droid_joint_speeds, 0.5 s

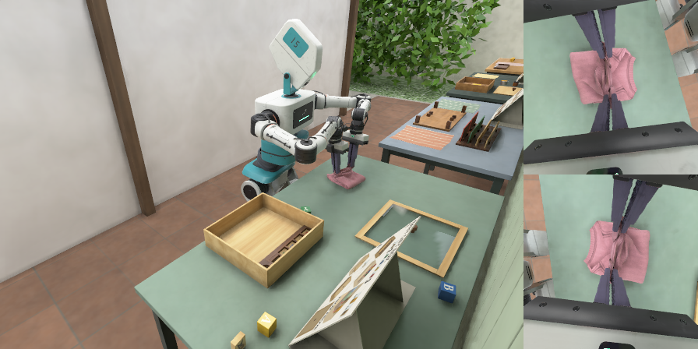R joints 85 22 -84 119 81 -90 23, 354 -11 63, 10 11 -99, 95 -29 7, 6. L joints 86 39 -84 118 89 -85 -29, 390 92 66, 2 -16 -99, -95 29 -7, 6. Torso joints 292. Base. Camera 860 -1332 801, -52 70 -48, 81 59 -3

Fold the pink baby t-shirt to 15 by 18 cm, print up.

[0.10, 0.04, 0.09, -0.11, 0.10, -0.07, -0.13, 1.00, 0.09, -0.11, 0.07, -0.24, 0.08, -0.08, -0.14, 0.94, 0.000, 0.000, 0.000, 0.000]
